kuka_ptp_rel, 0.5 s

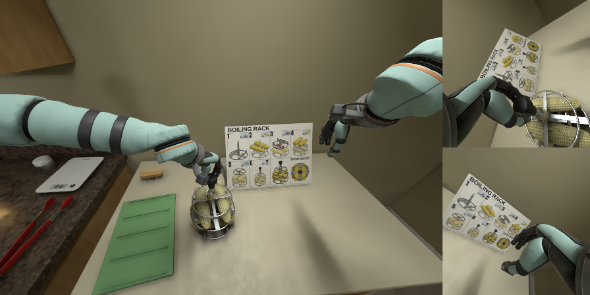R joints 141 99 -110 131 -123 97 -134, 393 -304 1228, 0 0 -100, 94 -34 0, 36, tips 13 15 105, 20 63 105, 5 64 105. L joints 113 50 -96 117 -121 55 -134, 432 -5 1098, 1 1 -100, -74 67 0, 32, tips 14 -16 105, 21 -60 106, 5 -60 105. Torso joints 301. Base. Camera 117 -9 1446, 80 -7 -60, -8 -100 0

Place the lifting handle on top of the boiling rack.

R: PTP_REL {A1 0.13, A2 0.25, A3 0.03, A4 0.20, A5 -0.05, A6 0.17, A7 -0.09}
R: GRIP(36.5)
L: PTP_REL {A1 7.46, A2 -12.25, A3 -2.81, A4 -2.45, A5 -10.00, A6 31.52, A7 38.56}
L: GRIP(45.7)
L: SET_thumb({thumb_x -0.1, thumb_y 12.4, thumb_z 0.6})
L: SET_index({index_x 0.6, index_y -10.6, index_z 0.5})
L: SET_middle({middle_x 0.0, middle_y -9.9, middle_z 0.5})
